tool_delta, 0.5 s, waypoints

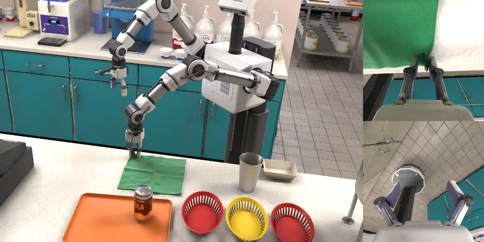R -262 854 1880, 0 100 0, -59 0 80, 96. L -149 1001 1551, -1 99 14, -98 -4 20, 23. Camera 1904, 3 47 88, 100 -6 0

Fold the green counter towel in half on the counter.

R500500500500500500500 L500500486500500493512
